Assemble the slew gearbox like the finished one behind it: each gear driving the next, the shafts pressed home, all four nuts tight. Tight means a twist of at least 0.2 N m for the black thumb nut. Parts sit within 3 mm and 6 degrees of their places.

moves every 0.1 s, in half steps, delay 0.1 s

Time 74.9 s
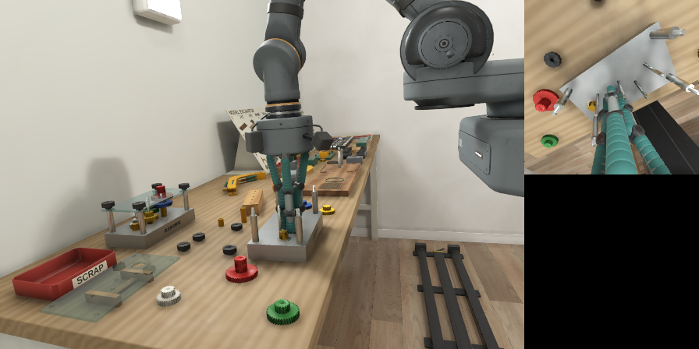C511 R506555405500600500514500599013e525426396

hold
hold
hold
R498490499
R498468499
R500440500
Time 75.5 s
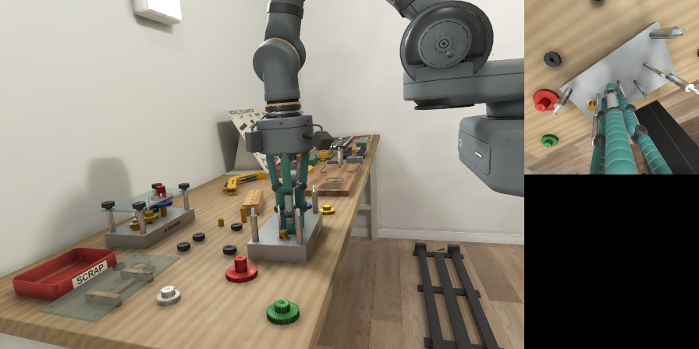C511 R506554405500600500514500599020e526425395

R502412501
R500406513498500499508
R498418538
R495450568499500497500
R494490592
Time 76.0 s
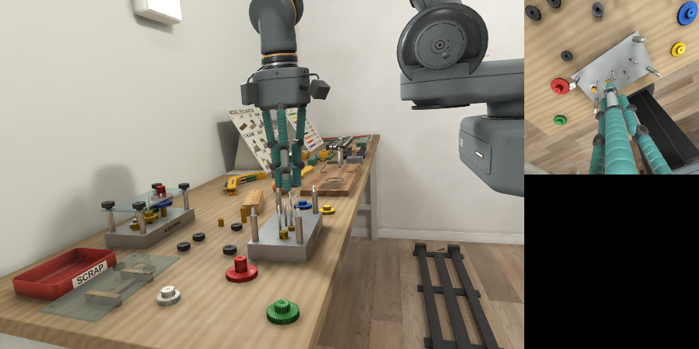C511 R506532409499600500513500599026e543416390

R493516605
R492522607
R493522605
R493522605
R495522606
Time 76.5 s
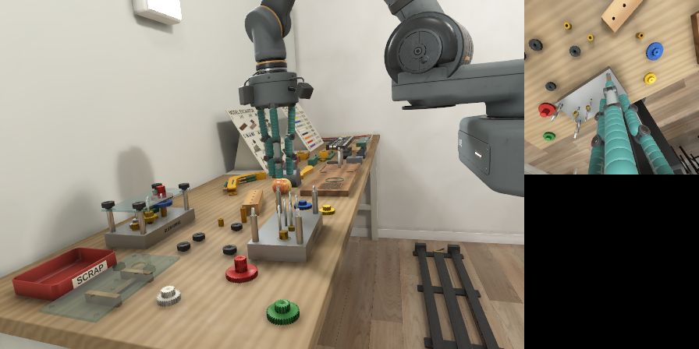C511 R504534436501600499513501599028e537421410

R495522606
R493534594
R494554570
R497560544
R498548517
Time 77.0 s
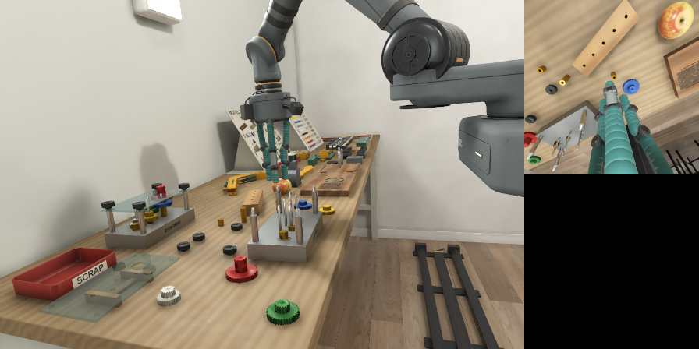C511 R502544462501600499513501599028e531431431

R498528504
hold
R501502498
R500500500
hold
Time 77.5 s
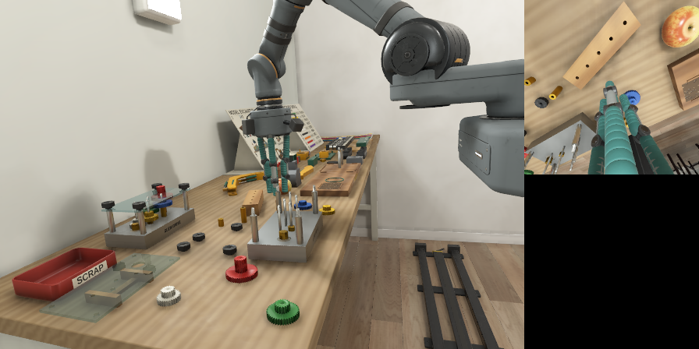C511 R502551464501600500513500599028e529435435

R500504500
R500514500
R500528500
R500538500
R500536500
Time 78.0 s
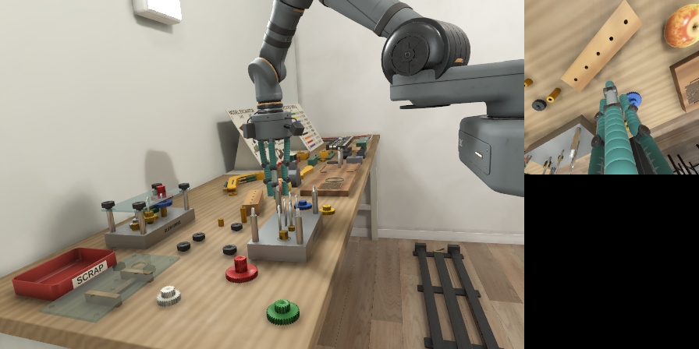C511 R502554464500600500513500599028e528437436

R500524500
R500512500
R501506498
hold
hold
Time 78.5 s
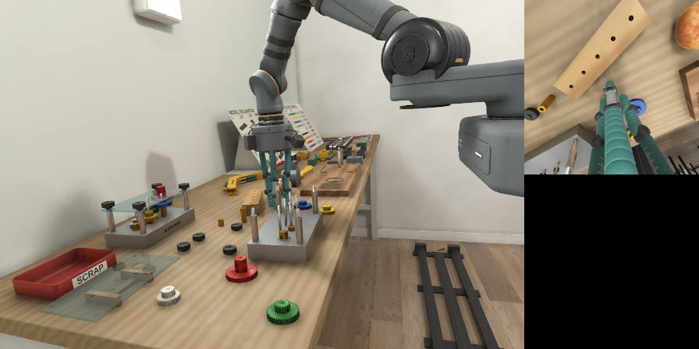C511 R502560464500600500513500599028e526440438

R500498500500500500472
hold
hold
hold
hold
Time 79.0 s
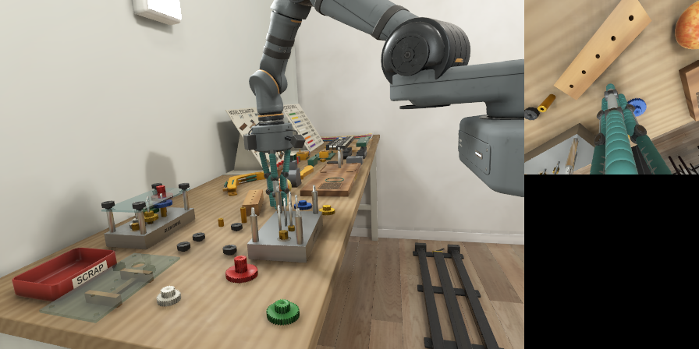C511 R502560464500600500513500599012e526440438

hold
hold
hold
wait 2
R500482500
R500458500
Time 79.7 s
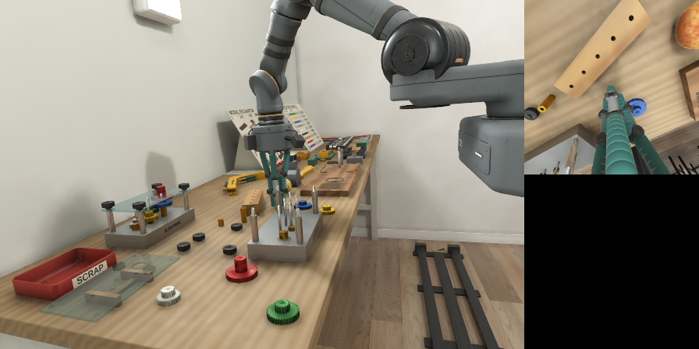C511 R502560464500600500513500599011e526440438

R501430494
R504414484
R508422456
R511440429
R513456412e523462419
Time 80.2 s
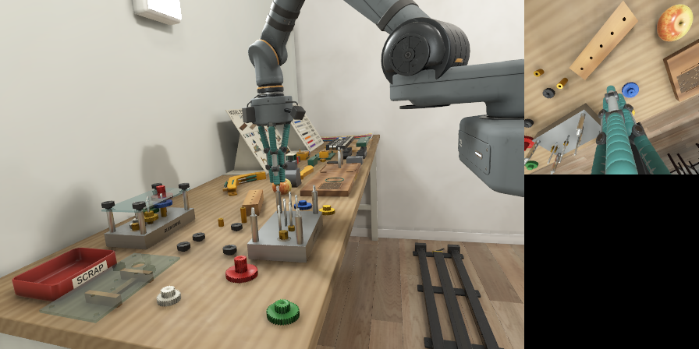C511 R503540458500600500513500599011e535426424

R514464406e522466417
R516468402
R518470403
R517472405
R514478406
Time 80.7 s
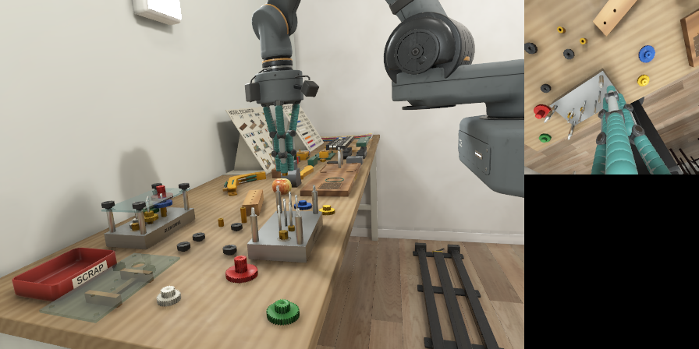C511 R507532434500600501513499599011e541419406

R512508423498500499500
R509538446
R505544473
R502534492
R501518498
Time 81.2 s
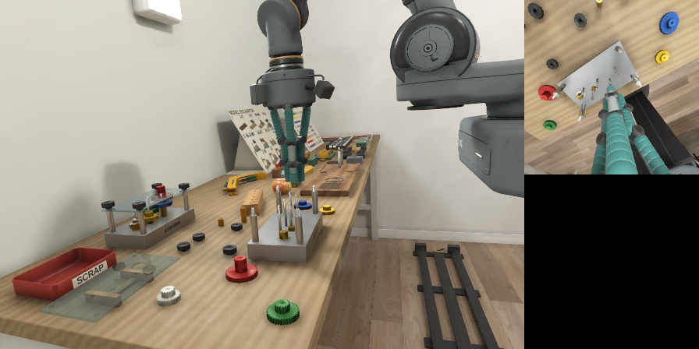C511 R510535417500600500513500599011e542417396

hold
hold
hold
hold
R499502502
R499506502
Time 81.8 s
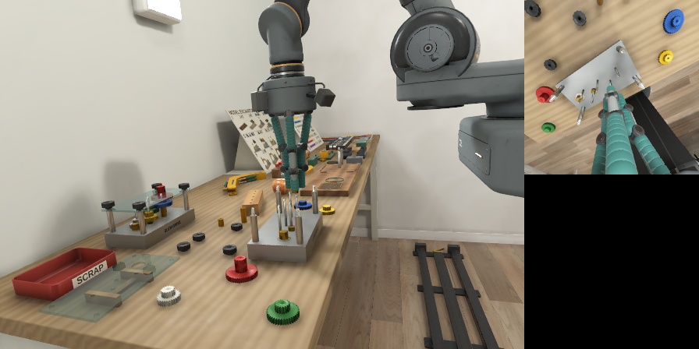C511 R510538417500600500513500599011e541418397

R500508500
R500508500
R500508500
R500506500
hold
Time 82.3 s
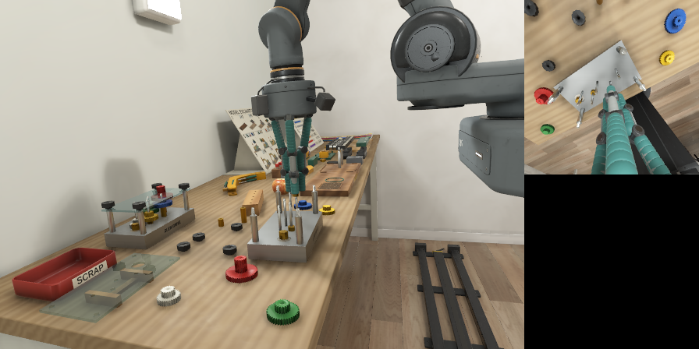C511 R510540417500600500513500599011e539419398

hold
R500504500
R500512500
R500524500
R500532500
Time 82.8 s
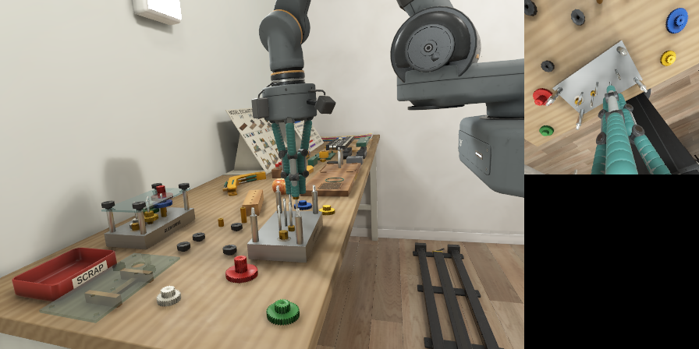C511 R510542417500600500513500599011e537420399

R500534500
R500534500
R500532500
R500526500
R500516500
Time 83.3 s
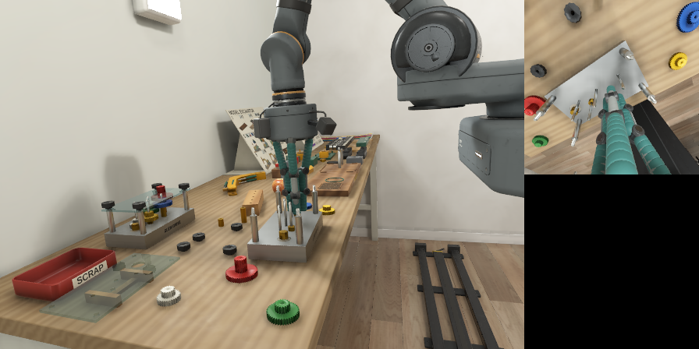C511 R510550417500600500513500599011e531424403

R500510500
hold
hold
R500500500
hold
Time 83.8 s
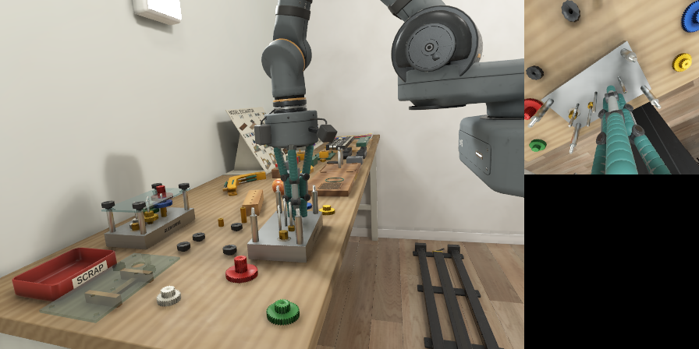C511 R510553417500600500513500599011e529425404

hold
hold
R500500500500500500510
R500500500500500500509
hold
hold
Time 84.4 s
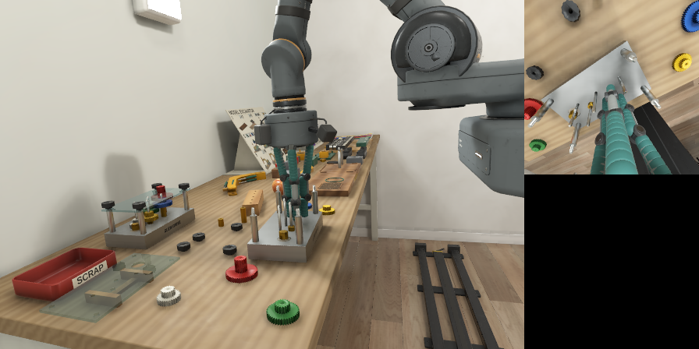C511 R510553417500600500513500599019e529425404

hold
R500486500
R500466500
R500438500
R497416501500500500508
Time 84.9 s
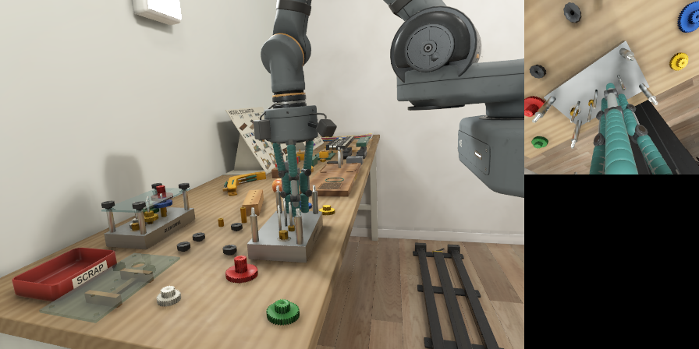C511 R510549417500600500513500599020e532423402

R480422512
R457444525
R434484537
R423520545
R420538548
